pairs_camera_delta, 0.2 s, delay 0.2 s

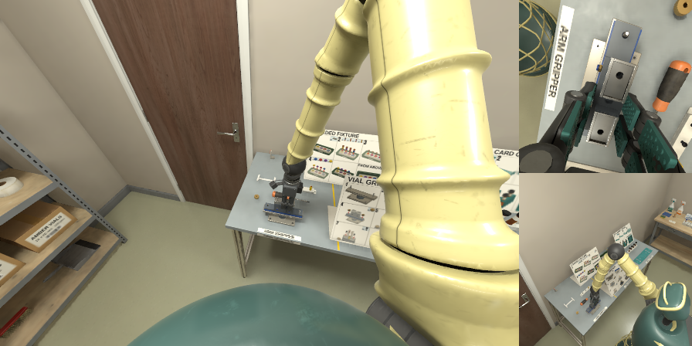R 127 135 786, 1 73 69, 23 -67 71, 34. Camera 748, 0 -73 -68

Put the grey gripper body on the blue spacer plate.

position x=-1 y=+1 z=+0 rotation rx=+0.1 ry=+0.0 rz=+0.0 grip=+11
